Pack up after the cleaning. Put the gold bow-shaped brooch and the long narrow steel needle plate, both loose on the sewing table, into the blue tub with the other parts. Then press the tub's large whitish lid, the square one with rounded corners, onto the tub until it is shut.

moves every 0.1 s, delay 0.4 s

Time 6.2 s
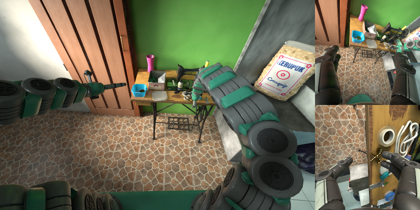C545 R571675433503596527507473596059t500460640i512536638m488536637e560571363 L441597379537550579591464480126t500575645i512426647m488426647e396533271

Rt500493506i500498499m500498498
Rt500497500m500497498
R500500500t500502495i500497498m500497498
Ri500497500m500497500
Rt500504497
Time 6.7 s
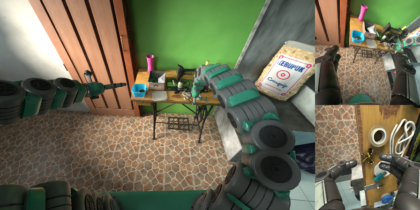C545 R572674437502597523507477597045t500469633i512532632m488532633e566574368 L441597379537550579591464480126t500575645i512426647m488426647e396533271

Rt500502499
Rt500505499i500498499m500498499
Rt500502500i500499500m500499500
Ri500501500
Ri500501500
hold
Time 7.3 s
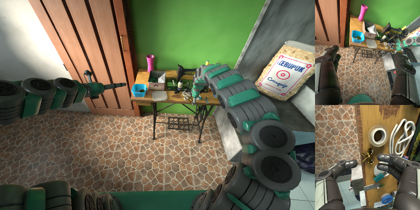C545 R572674437501597523507477597039t500470629i512527631m488527631e567574367 L441597379537550579591464480126t500575645i512426647m488426647e396533271

R498502502498500500500
R497506505495500500500
R499509505495500500500
R501510502
R500508501499500500500
R500506501499500500500
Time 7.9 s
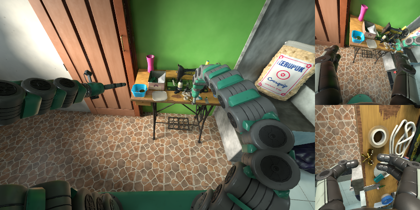C545 R571676438501598520507480598037t500472629i512527630m488527631e568576370 L441597379537550579591464480126t500575645i512426647m488426647e396533271

R499505499500500500500t500501500i500499500m500499500
R499504497503500500500e497501493
R499503495505500500500
R500502493505500500500t500503499i500498499m500498499
R499502493505500500500
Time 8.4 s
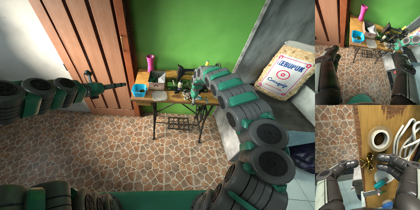C545 R571680439501599516507484598037t500472629i512527630m488527631e570580372 L441597379537550579591464480126t500575645i512426647m488426647e396533271

R500502493505500499500t500503499m500497499
R501500497504500499500i500499500m500498500
R501500500i500499500m500498500
R501500502i500499500
R500500502t500502501i500496501m500496501
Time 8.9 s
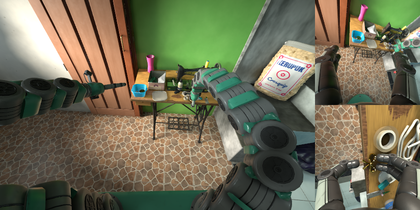C545 R571680436502597526507474596032t500475629i512525629m488525630e565578366 L441597379537550579591464480126t500575645i512426647m488426647e396533271

Rt500503501
Rt500503501i500496501m500496501
R500500500t500503500i500496500m500496500
R500499500t500503500i500495500m500495500
R500498500t500503500i500495500m500495500
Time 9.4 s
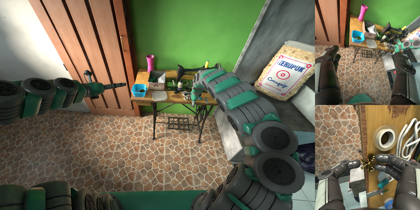C545 R571680437502596527507473596028t500477629i512523630m488522630e565578366 L441597379537550579591464480126t500575645i512426647m488426647e396533271

R500497500t500500501i500495500m500495500
R500496500t500499500i500499500m500500499
R500496500t500501498i500499499m500499499
R500496500t500503497
R500496500t500504498i500498499m500497499
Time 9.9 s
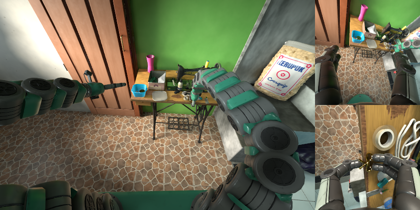C545 R571679437502596527507473596019t500480630i512517631m488516631e565577365 L441597379537550579591464480126t500575645i512426647m488426647e396533271

R500496501
R500497501501500500500i500497499
R500498501t500501500
R500500500499500500500t500503502i500496501m500497502
R500501500499500500500i500496501m500497501
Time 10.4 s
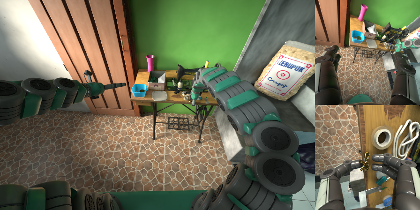C545 R571677437502596527507473596015t500483628i512516630m488514629e564576365 L441597379537550579591464480126t500575645i512426647m488426647e396533271

Rt500504501i500496501m500496501
R500500500t500504500i500495500m500495500
Rt500504500i500495500m500495500
Rt500504500i500495500m500495500
Rt500500499i500500499m500499499
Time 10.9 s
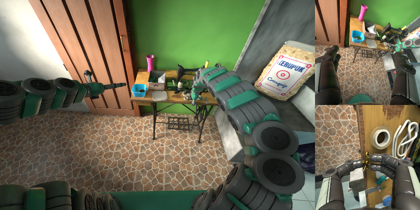C545 R571677437502596527507473596008t500486630i512511631m488511630e565576365 L441597379537550579591464480126t500575645i512426647m488426647e396533271

R500501500t500502498i500498498m500498498
R500502500
Rt500504498i500497499m500497499
Rm500497499
hold
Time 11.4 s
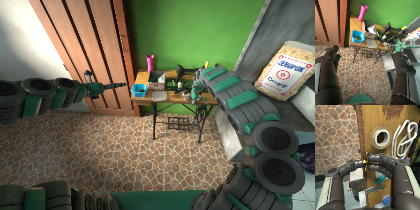C545 R571677437502596527507473596003t500488630i512509631m488508631e565576365 L441597379537550579591464480126t500575645i512426647m488426647e396533271

hold
R500500499
R500498500
R500496501
R500494501
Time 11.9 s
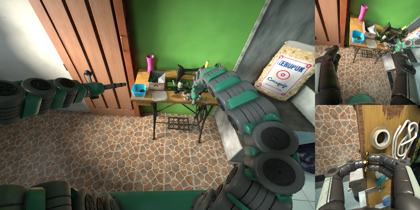C545 R571677437502596527507473596002t500489629i512509631m488508631e565576365 L441597379537550579591464480126t500575645i512426647m488426647e396533271

R500496501
hold
hold
R495489504500501501500
R489477509501503503500
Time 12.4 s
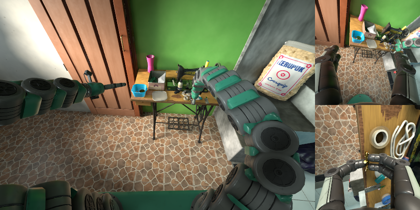C545 R571676437502596527507473596002t500489629i512508631m488508631e564574365 L441597379537550579591464480126t500575645i512426647m488426647e396533271

R481464515501505505500
R474457517501506507500
R460462515502508510500
R449471513503511512500
R439479510502512513500
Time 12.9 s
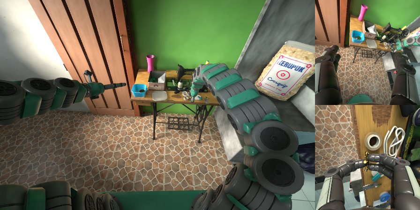C545 R567667441500596528512472595002t500489629i512508631m488508631e564570366 L441597379537550579591464480126t500575645i512426647m488426647e396533271

R436484508502512513500e473496498
R436487508503512514500
R436487508503512514500
R435487508503512514500
R435487508503512514500
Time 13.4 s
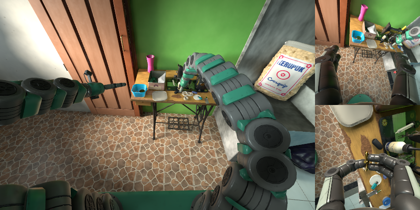C545 R539652447486593533535474590002t500489629i512508631m488508631e553563366 L441597379537550579591464480126t500575645i512426647m488426647e396533272

R436491508503512513500
R435495510503512513500
R434500511503512513500
R435502513503512513500
R438503513504511513500
